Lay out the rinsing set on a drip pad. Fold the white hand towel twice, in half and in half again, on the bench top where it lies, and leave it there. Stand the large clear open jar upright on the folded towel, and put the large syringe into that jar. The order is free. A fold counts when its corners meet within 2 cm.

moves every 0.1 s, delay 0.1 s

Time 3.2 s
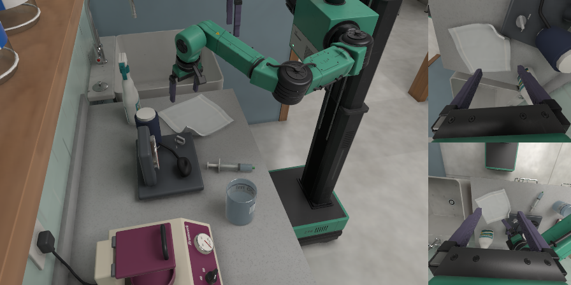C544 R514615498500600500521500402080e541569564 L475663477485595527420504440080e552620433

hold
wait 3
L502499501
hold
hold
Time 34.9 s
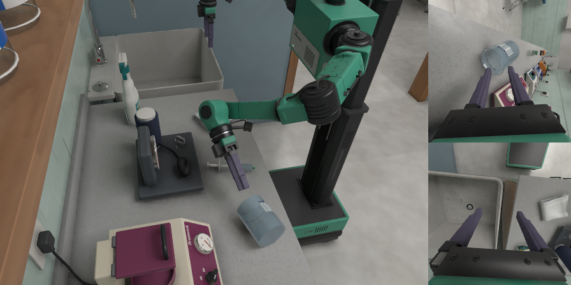C544 R494656562499600501521501402078e543601614 L522682393538553424519415450037e566624419

L503495498485495496500e475494522
L503496499486496496500e479497522
L502496500491497498500
R501499500
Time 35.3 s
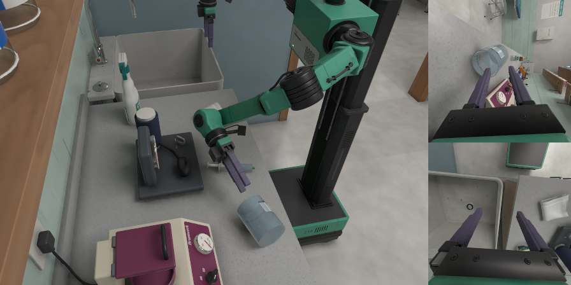C544 R494656562499600501521501402078e543601614 L522680392547531418515405473040e556621428

hold
hold
hold
L501500500
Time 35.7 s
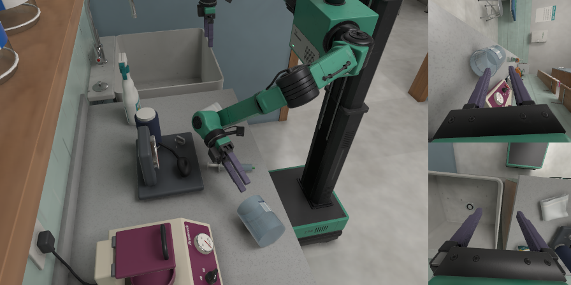C544 R494656562499600501521501402078e543601614 L522679393548529417515404475040e555621429

L501500499
hold
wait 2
L507503492
L512506483501501500500
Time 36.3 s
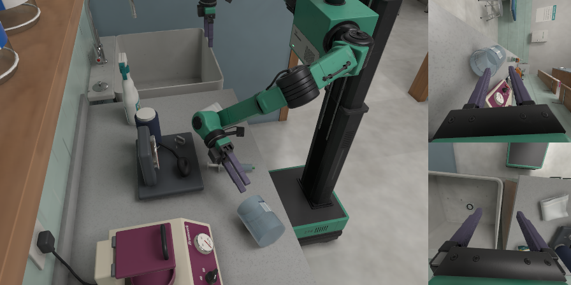C544 R494656562499600501521501402078e543601614 L523680392548529417515404475040e555621429

L514507479
L513506479
L513507480
L512506482
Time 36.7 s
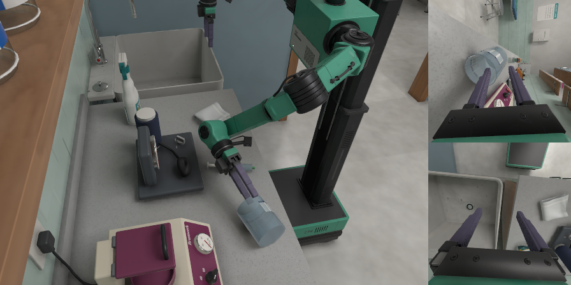C544 R494656562499600501521501402078e543601614 L528683383548530417515404474040e559621425

L507503490
L503501497
hold
L501499500500501500481
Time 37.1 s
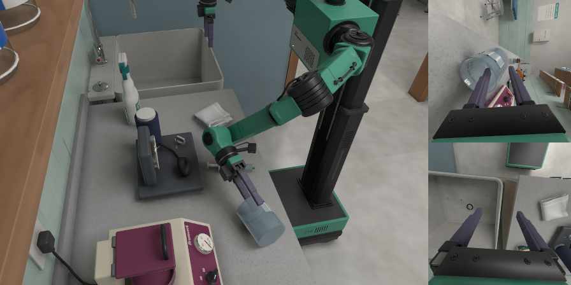C544 R494656562499600501521501402078e543601614 L530684380548530417515404474040e562622423

hold
L501499500500500500500
hold
L502498500
L502496499
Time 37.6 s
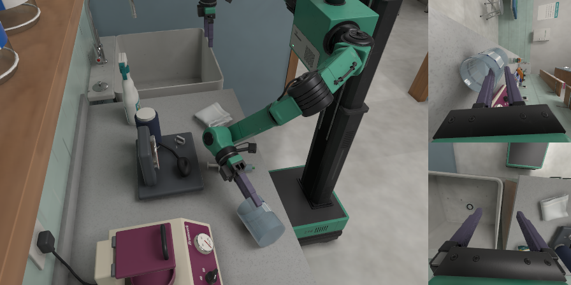C544 R494656562499600501521501402078e543601614 L530684379547530417514404474021e562622422

L503493498500500500496
L503492497
L503492496e500495499
L503492496e500495499
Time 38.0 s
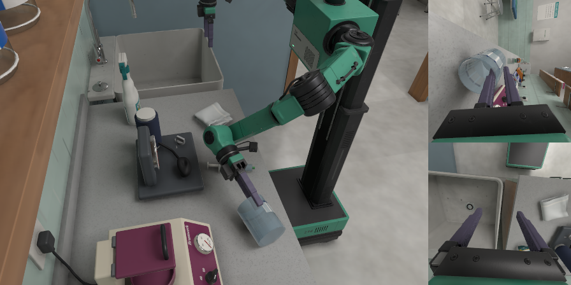C544 R494656562499600501521501402078e543601614 L531682379547530417514404474017e563621421

L503492497500500500496e500494499
L503492497e502496498
L503492497
L503495498
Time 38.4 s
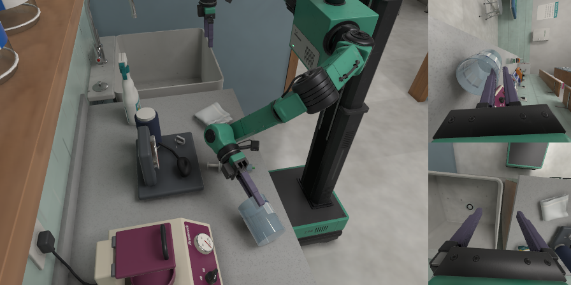C544 R494656562499600501521501402078e543601614 L532679377547530417514404474013e564618420

hold
hold
L501499500500500500487
hold
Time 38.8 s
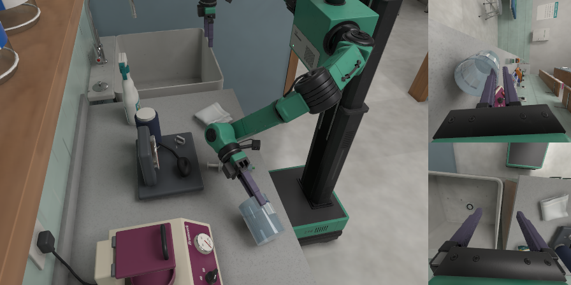C544 R494656562499600501521501402078e543601614 L532678376547530417514404474013e565617420

hold
hold
L501499501
hold
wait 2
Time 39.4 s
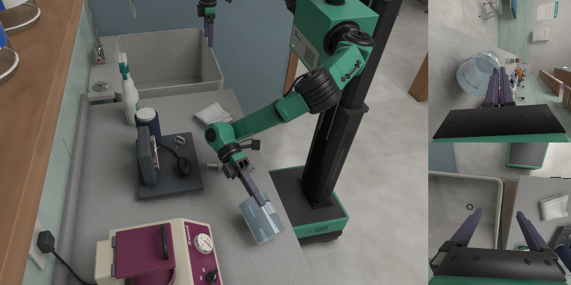C544 R494656562499600501521501402078e543601614 L532678376547530417514405474002e565617420

L499490504506501502500
L496480509512502505500
L495475514516502506500
L494476517516502505500
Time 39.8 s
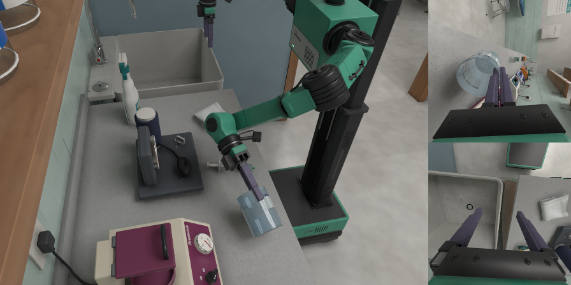C544 R493656562500600501521501402078e543601614 L530673379543542420518409462002e569614417

L493480524516502505500
L491485531517503506500
L491490538517503506500e504488500
L491493543517502506500
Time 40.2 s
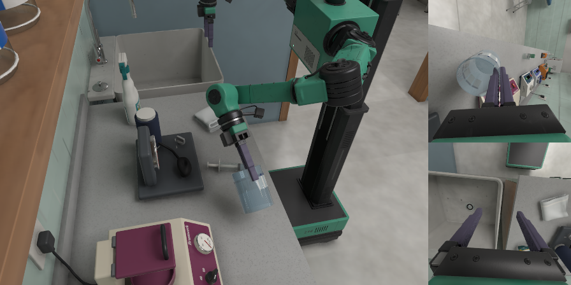C544 R494656562499600501521501402078e543601614 L527666390535564432523423440002e575608414

L490495545517502506500
L490495546517502506500
L490495548517502506500
L489496550518503505500
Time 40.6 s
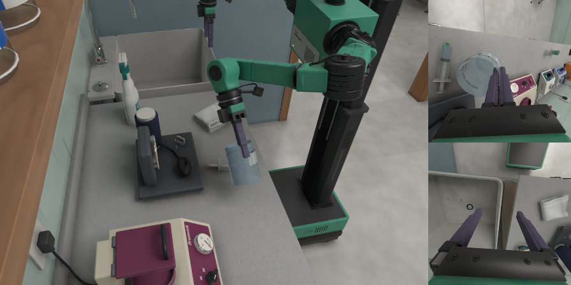C544 R494656562499600501521501402078e543601614 L522663409526581448527442423002e576605415

L488497552518503505500e492493506
L488498554516502505500e490493507
L488499555515502505500e487495509
L487501555514502505500e484496511
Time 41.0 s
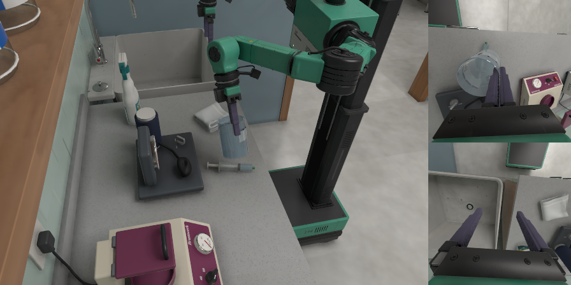C544 R494656562499600501521501402078e543600614 L516662431518593468527464411002e573602417

L487502555513501504500
L487503554512501504500
L487504554511501504500
L487503554511502504500
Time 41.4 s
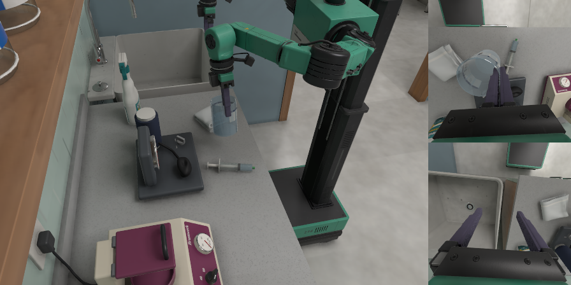C544 R493656562499600501521501402078e543601614 L510663454511598484526482405002e567601421

L487503554511502504500e481500517
L488505552511501504500e482499518
L490510545508501503500
L492516536506501502500
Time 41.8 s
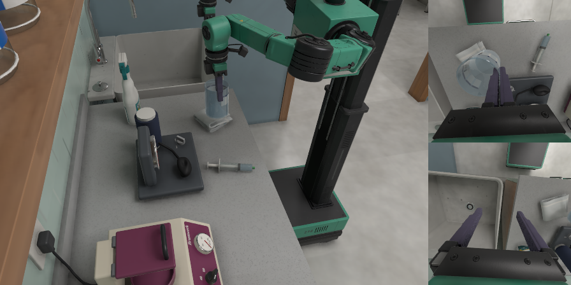C544 R494656562499600501521501402078e543601614 L504665476506600498524497403002e559601428

L495521525
L497522516
L499514508
L501505503
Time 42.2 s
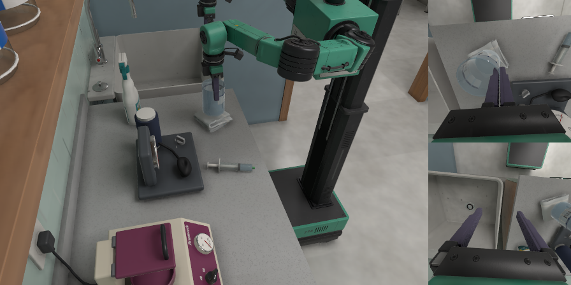C544 R493656562499600501521501402078e543601614 L502673486505600501524500403002e553604433

hold
hold
hold
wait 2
L501499499
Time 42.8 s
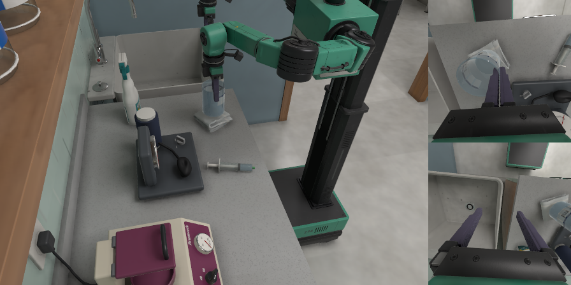C544 R493656562499600501521501402078e543601614 L502674486505600502524500403002e553605434

hold
L501499499
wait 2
L500507500501499500500
L499513500501499501500
L500514500
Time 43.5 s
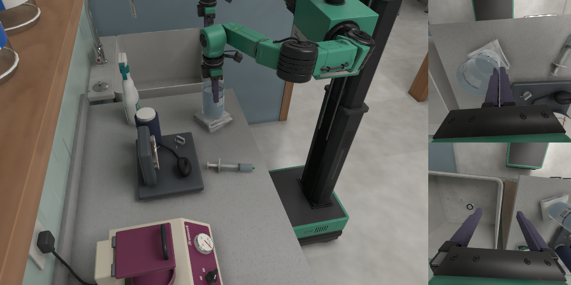C544 R494656562499600501521501402078e543601614 L501676486505600502525501403002e553605434

L501511499500500500514
L502506499500500500500
hold
hold
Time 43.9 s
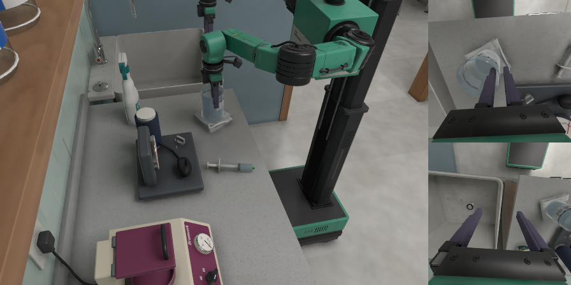C544 R493656562499600501521501402078e543601614 L501680486504600502525501403016e552608434

L501499500500500500514
hold
hold
hold
L501486499
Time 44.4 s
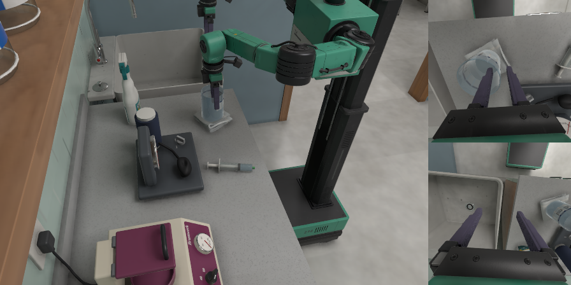C544 R493656562499600501521501402078e543601614 L501680486504600502525501403030e552608434

L501473499
L502466497
L501466491500501500505e506484498
L499477475500504499500
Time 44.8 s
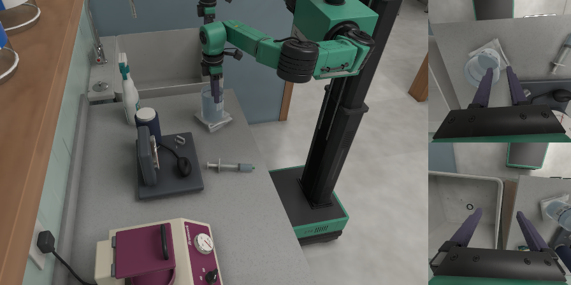C544 R493656562499600501521501402078e543601614 L501671486504600502525501403030e553604433

L498492460500507498510
L498504451500508497500
L498511449500508497500
L498518451500508497500
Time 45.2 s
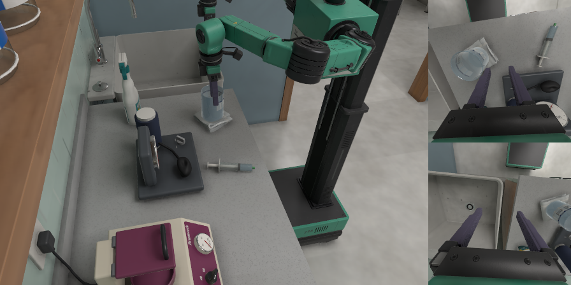C544 R494656562499600501521501402078e543601614 L500666471506600502516501401040e558603428

L498522454499507498500
L499526457499507498500e505510493
L499529459499507498503
L498529460499507499500
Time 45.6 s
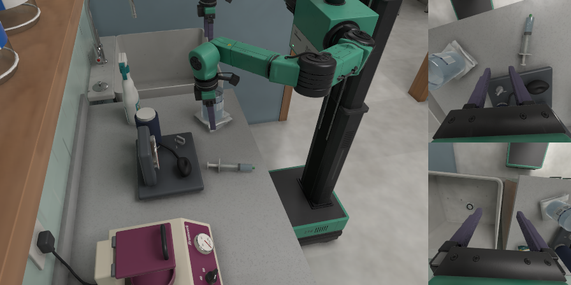C544 R494656562499600501521501402078e543601614 L499675451511599502505501400040e562608423

L498527461500506499504
L499522468500505499500
L500515478499503500500
L500507489499502500500
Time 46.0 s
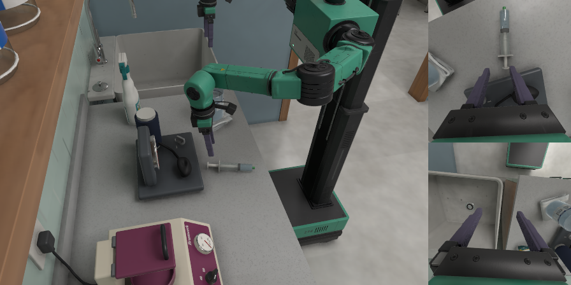C544 R493656562499600501521501402078e543600614 L498687435514599501496501400044e563614421

hold
hold
L501499501
hold
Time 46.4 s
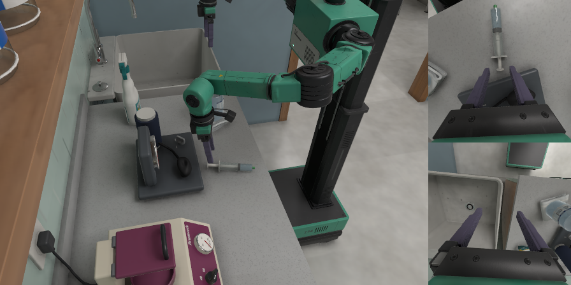C544 R494656562499600501521501402078e543600614 L498689432514599500494501400044e563615422

hold
hold
L501499501
hold
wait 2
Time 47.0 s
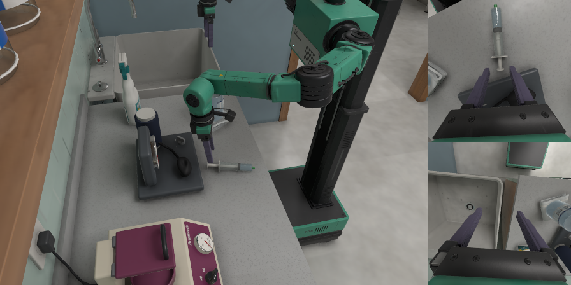C544 R494656562499600501521501402078e543600614 L498689433514599500494501400044e563615422

L503510500
L505521500
L505525499
L504522499e497505502
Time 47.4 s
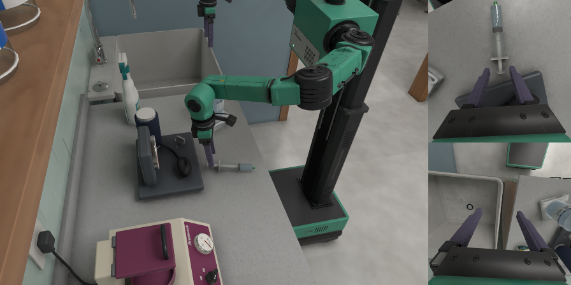C544 R494656562499600501521501402078e543600614 L499695433514599500494501400044e563616422

L504518500e498503502
L503512500e499505501
L503507500
hold
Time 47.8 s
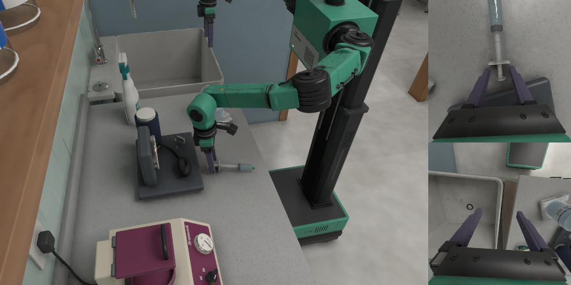C544 R494656562499600501521501402078e543601614 L500702432514599500494501400044e562619422

hold
L501499500499500500475
hold
hold
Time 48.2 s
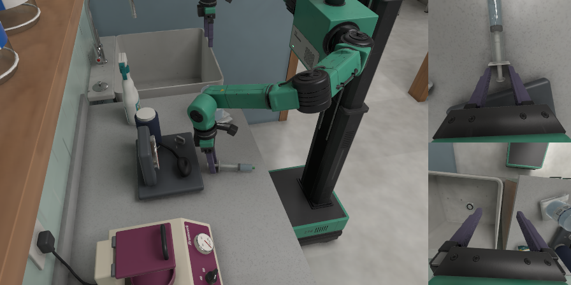C544 R494656562499600501521501402078e543601614 L500702432514599499494500400023e562619422

hold
L501499500500500500481
hold
hold
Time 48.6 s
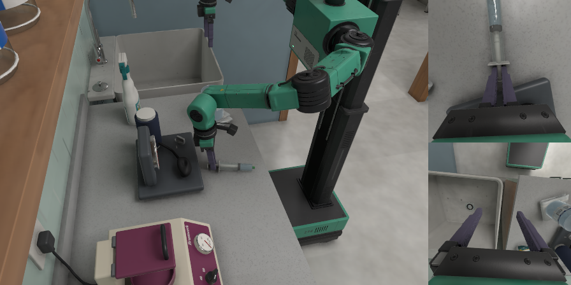C544 R494656562499600501521501402078e543601614 L500702432514599499494500400008e562619422

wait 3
L501485500501501502500
L501471501502503503500
L500463505504504504500
L500461510505506506500
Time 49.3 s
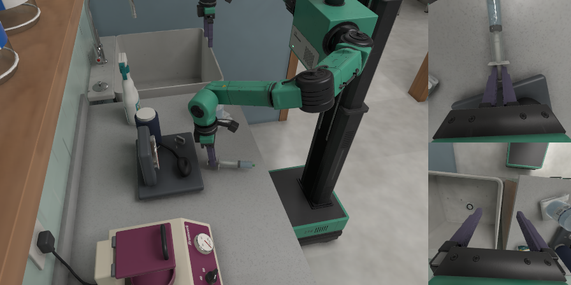C544 R493656562499600501521501402078e543601614 L500696432511599500492501400008e565617420

L499461517507509509500
L498462523509511510500e516489491
L498463527509512511500e513490493
L497464528509512511500e513493494
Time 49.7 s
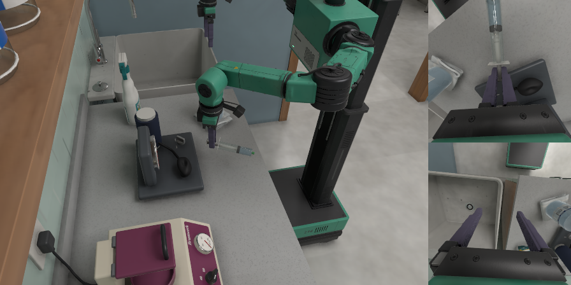C544 R494656562499600501521501402078e543601614 L499680439499600509479508402008e572612416

L498465527510511511500e511495495
L498465527510511511500e510494496
L498465527509512512500
L498465528509512512500
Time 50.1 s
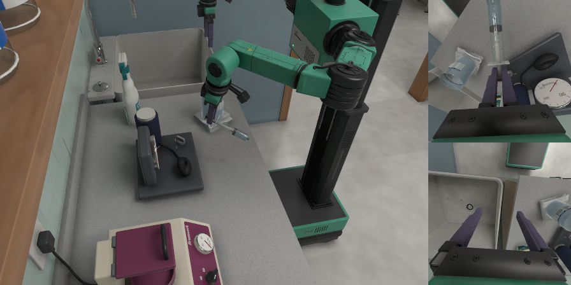C544 R494656562499600501521501402078e543601614 L497665451485596523461516409008e577609413

L499467529510512512500
L499469530510512512500
L499472530509512512500
L499474530509512511500
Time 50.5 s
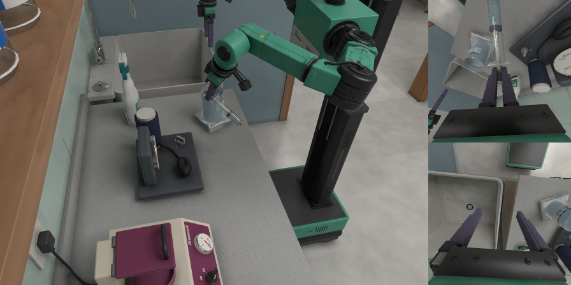C544 R494656562499600501521501402078e543601614 L496651463474588539443518420008e581608412

L499478532510512511500
L499481533510511512500
L500484534509511512500
L500486535509512512500e497501501
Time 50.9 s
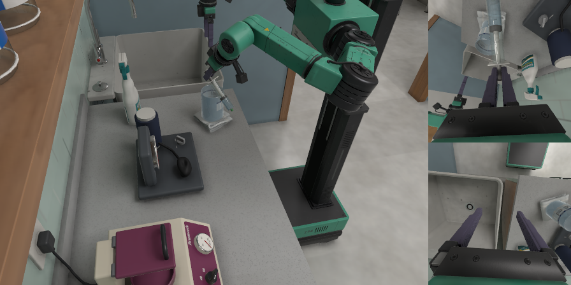C544 R494656562499600501521501402078e543601614 L495642477468577555427517434008e581609412

L500489536510512512500e494502502
L500492536510512512500e494504502
L500494536509512512500
L501494536509511512500
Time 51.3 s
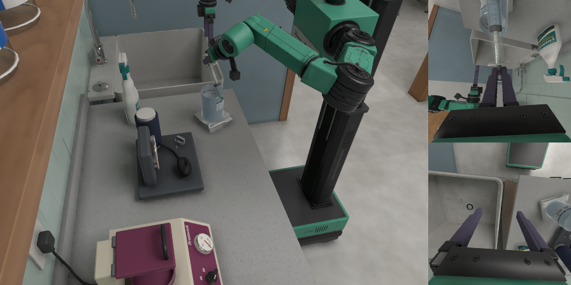C544 R494656562499600501521501402078e543601614 L494637492466563570414510450008e579610412

L501494533509510511500
L502495527507508509500
L501497515504505506500
L501499505
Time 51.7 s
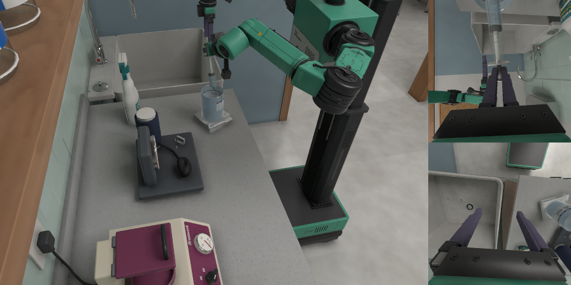C544 R493656562499600501521501402078e543601614 L494635506469549582407501464008e574613414

hold
hold
L502510499
L503522497
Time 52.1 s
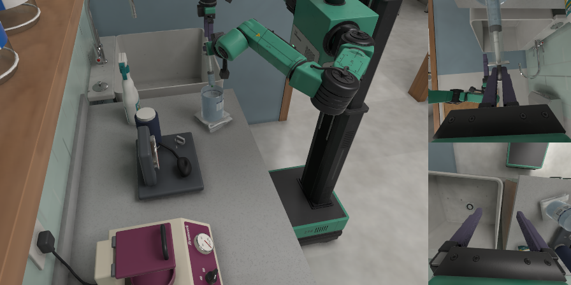C544 R494656562499600501521501402078e543601614 L494635507469547583406500465008e573614415

L503530496
L503533495
L503533496e502509499
L502532496e501509500
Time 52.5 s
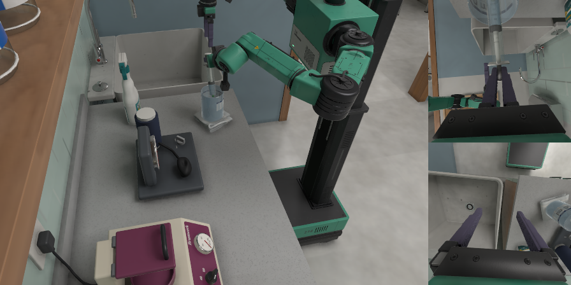C544 R494656562499600501521501402078e543601614 L495647506469547583406500466008e575618414

L502529496e501510500
L502525497e501509500
L503519497e501506500
L502513498e499505501
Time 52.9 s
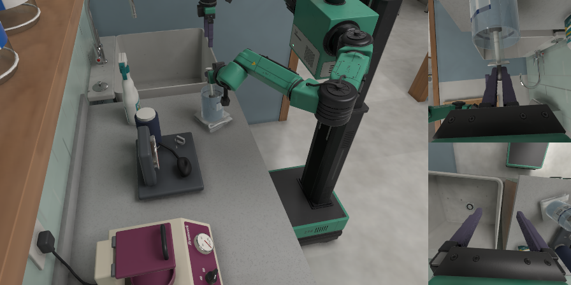C544 R494656562499600501521501402078e543600614 L495660504469547583406500465008e575622414

L502511498e499505501
L502510499500500500512e500503500
L501506499
hold
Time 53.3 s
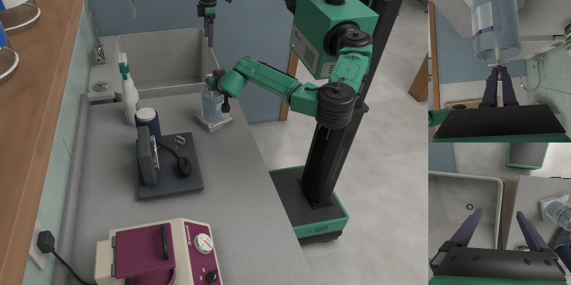C544 R494656562499600501521501402078e543601614 L495665504469547583406500465008e576624414

hold
L502499500500500500538
L502498500
L501497500
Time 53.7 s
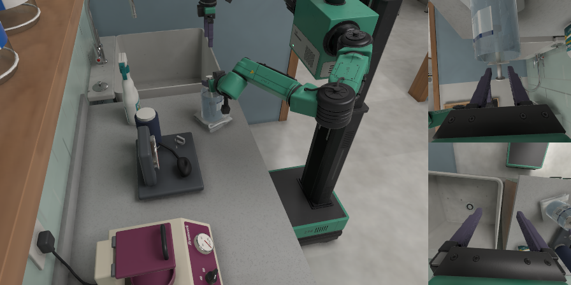C544 R494656562499600501521501402078e543601614 L495666504469547583406500465051e575624414

hold
L501498500
hold
hold
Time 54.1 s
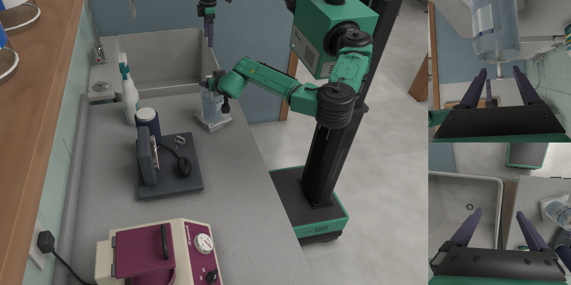C544 R494656562499600501521501402078e543601614 L495665504469547583406500465058e576624414

hold
L504494493
L506489486
L507487483
L507486484
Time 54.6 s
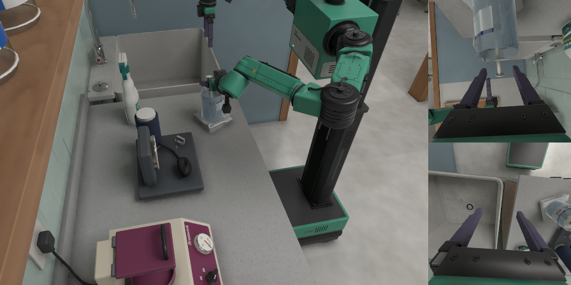C544 R493656562499600501521501402078e543601614 L496663501469547583406500465058e578623413

L507485484
L507483483
L508477479
L510471475
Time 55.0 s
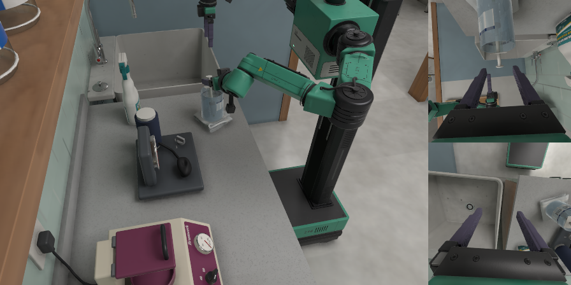C544 R494656562499600501521501402078e543601614 L499657493469547583406500465058e584621410

L511467473
L510467474
L508473479
L506480485
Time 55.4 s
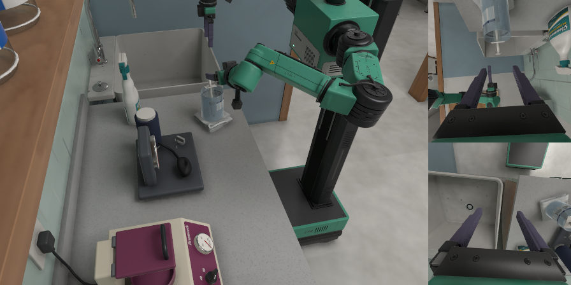C544 R494656562499600501521501402078e543601614 L503644482469547583406500465058e592618408

L503489492
L501495497
hold
hold
